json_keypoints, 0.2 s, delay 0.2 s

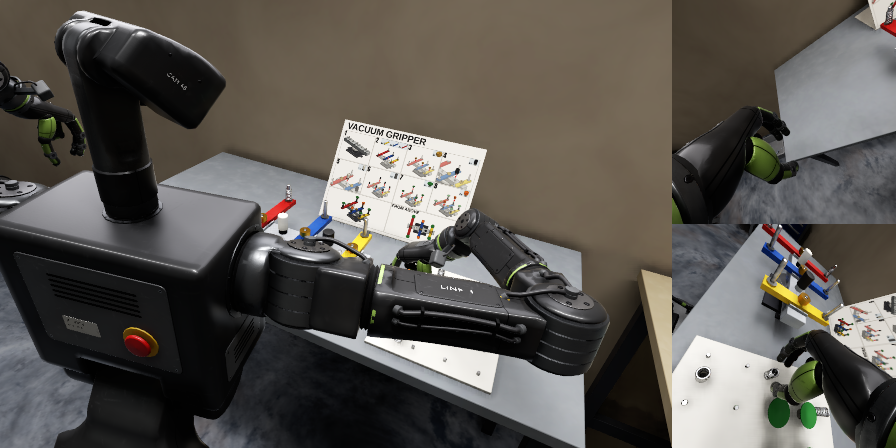R 382 -357 58, 0 0 -100, 45 89 0, 32, tips 15 23 125, 24 70 126, 6 70 125, -10 40 66, -21 39 59. L 327 421 266, 0 0 -100, -100 0 0, 42, tips 15 -19 124, 23 -76 125, 6 -76 125, -10 -40 66, -21 -39 59. Base. Camera -358 -343 660, 83 18 -53, 25 -97 6
{"right": {"points": [382.2, -357.1, 178.1, 370.4, -379.9, 58.0, 393.9, -333.7, 58.1], "thumb": [15.0, 23.2, 124.7], "index": [23.8, 70.3, 125.5], "middle": [6.3, 69.8, 125.2], "ring": [-10.1, 40.1, 65.9], "little": [-21.3, 38.8, 59.4]}, "left": {"points": [327.5, 420.4, 385.6, 296.4, 420.4, 265.6, 358.6, 420.7, 265.6], "thumb": [15.1, -18.6, 124.4], "index": [23.3, -75.8, 125.3], "middle": [6.1, -75.7, 125.2], "ring": [-9.8, -40.2, 65.7], "little": [-21.1, -38.7, 59.3]}, "base": [0.0, 0.0, 0.000]}

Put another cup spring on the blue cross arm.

{"right": {"points": [382.9, -354.7, 177.8, 371.1, -377.9, 57.8, 394.8, -331.4, 57.8], "thumb": [15.1, 23.0, 124.8], "index": [23.8, 70.4, 125.5], "middle": [6.3, 69.6, 125.9], "ring": [-10.0, 40.2, 65.2], "little": [-21.0, 38.9, 58.6]}, "left": {"points": [327.5, 420.8, 385.5, 296.1, 420.7, 265.5, 358.7, 420.9, 265.5], "thumb": [15.0, -18.7, 124.4], "ring": [-9.9, -40.2, 65.9], "little": [-21.6, -38.7, 59.3]}}
